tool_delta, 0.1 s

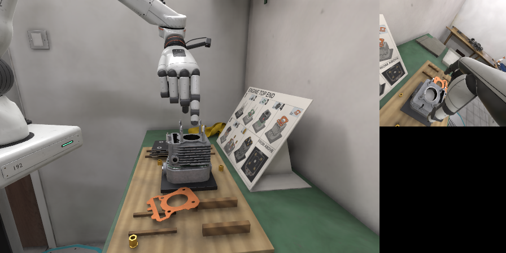R -3 120 563, 4 100 -1, 16 -1 -99, 95, tips 21 -13 176, 22 147 177, 9 61 112, -14 57 94, -30 55 85. Base. Camera 1144, 0 28 96, 100 1 0

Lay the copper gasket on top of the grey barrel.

R500500500500500500504t500497499i499502499m500501494r500500500l500500499
